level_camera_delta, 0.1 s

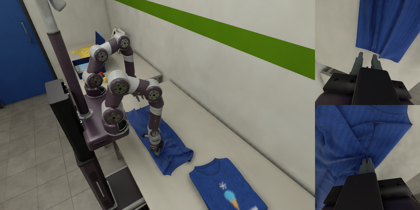R -49 999 746, 5 100 1, -33 3 -94, 2. L -182 892 1203, 19 97 14, -84 24 -49, 28. Base. Camera 1034, -3 63 78, 100 5 0

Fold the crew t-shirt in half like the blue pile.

R500500500500500500520 L500500500 B500500500
